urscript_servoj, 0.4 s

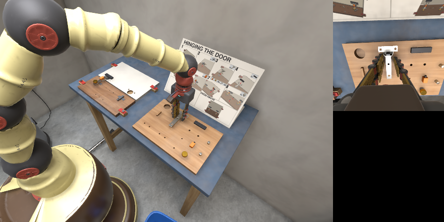R joints 23 12 26 86 0 56 -23, 571 -227 25, 0 0 -100, 0 -100 0, 32. Torso joints 58. Base. Camera 127 -486 642, 52 40 -76, 63 -78 2
servoj([0.3991, 0.2096, 0.4555, 1.4998, 0.0017, 0.9744, -0.4016])
rq_move(194)
set_torso([0.058])
set_base([0.000, 0.000, 0.0000])

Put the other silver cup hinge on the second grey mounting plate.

servoj([0.3997, 0.2116, 0.4563, 1.4995, 0.0019, 0.9734, -0.4023])
rq_move(255)
